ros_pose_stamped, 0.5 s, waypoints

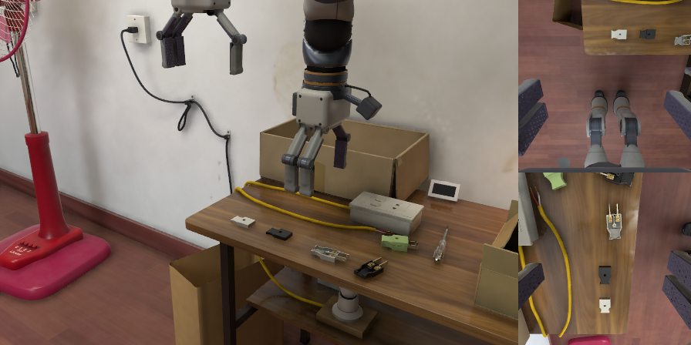R 511 -156 623, 0 0 -100, -100 0 0, 120. L 467 40 782, 0 0 -100, 0 -100 0, 120. Camera -112 -482 910, 76 54 -37, 58 -81 0
right_pose: {position: {x: 0.5111, y: -0.1564, z: 0.6234}, orientation: {x: 0.706, y: -0.708, z: 0.000, w: 0.001}}
right_gripper: {position: 0.1200}
left_pose: {position: {x: 0.4670, y: 0.0402, z: 0.7824}, orientation: {x: 1.000, y: 0.000, z: 0.000, w: 0.000}}
left_gripper: {position: 0.1200}

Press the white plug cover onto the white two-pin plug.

right_pose: {position: {x: 0.5092, y: -0.1574, z: 0.5832}, orientation: {x: 0.706, y: -0.709, z: -0.002, w: 0.002}}
left_pose: {position: {x: 0.4663, y: 0.0397, z: 0.7423}, orientation: {x: 1.000, y: 0.000, z: -0.006, w: -0.001}}
